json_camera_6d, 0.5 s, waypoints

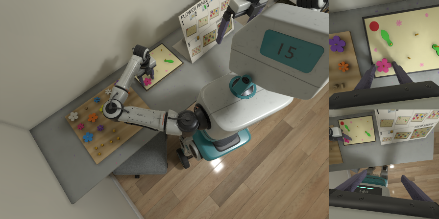R 288 -316 708, 2 35 94, 90 -41 13, 128. L -105 -177 1035, 2 35 93, 76 -61 21, 63. Base. Camera 930, -2 -35 -94
{"right": {"position": [0.288, -0.316, 0.708], "rotation": [-0.426, -0.844, 0.326, 0.904, -0.405, 0.134], "gripper": 0.128}, "left": {"position": [-0.105, -0.177, 1.035], "rotation": [-0.650, -0.705, 0.283, 0.760, -0.614, 0.214], "gripper": 0.063}, "base": [0.000, 0.000, 0.000]}

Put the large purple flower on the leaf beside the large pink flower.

{"right": {"position": [0.288, -0.317, 0.708], "rotation": [-0.426, -0.844, 0.327, 0.904, -0.405, 0.134], "gripper": 0.128}, "left": {"position": [-0.126, -0.191, 0.998], "rotation": [-0.650, -0.705, 0.283, 0.760, -0.614, 0.213], "gripper": 0.063}, "base": [0.001, 0.000, 0.001]}
